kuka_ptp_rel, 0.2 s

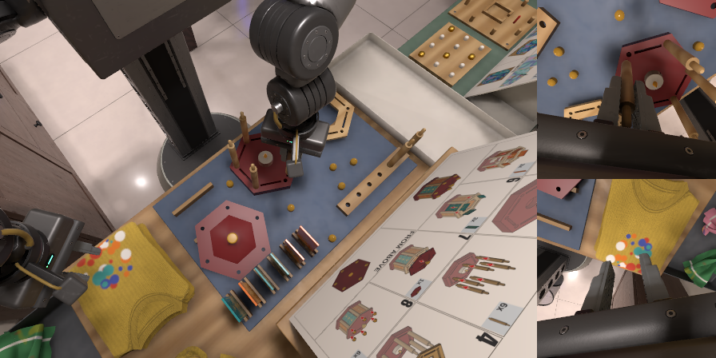R joints 130 53 -125 120 -78 20 117, 441 -380 241, 0 0 -100, 57 -82 0, 31. L joints 111 0 -114 94 -65 19 125, 501 16 169, 0 0 -100, -85 -52 0, 15. Torso joints 726. Base. Camera 666 -186 703, -28 23 -93, 67 74 -1

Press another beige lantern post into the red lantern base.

R: PTP_REL {A1 0.03, A2 0.07, A3 -0.01, A4 0.03, A5 -0.01, A6 -0.01, A7 -0.03}
L: PTP_REL {A1 -1.81, A2 -0.80, A3 -0.66, A4 -0.22, A5 0.48, A6 -1.91, A7 -0.14}
L: GRIP(0.0)
